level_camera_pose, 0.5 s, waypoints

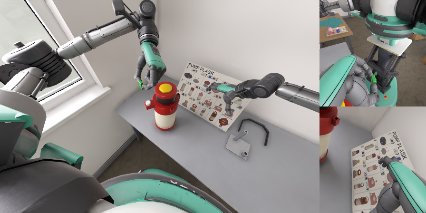R 278 419 346, 1 100 1, -30 -1 95, 96, tips 15 -36 106, 21 130 107, 4 130 108, -13 131 104, -31 124 85. L -67 240 270, -43 82 -39, -65 2 76, 6, tips 17 -31 106, 18 -60 108, 7 -44 65, -10 -42 59, -21 -41 53. Base. Head 19 48. Camera 1344, -2 79 61, 100 2 0
R569605337501600501470499595096t500500500i500500500m500500500r500500500l500500500 L483560318457582461435502576006t500500500i500500500m500500500r500500500l500500500 B500500500 E500500

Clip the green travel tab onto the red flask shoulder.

Rl500501499 L483560318457582461435502576003t500499499i500504498m500500501r500500501l500501500 B515522414
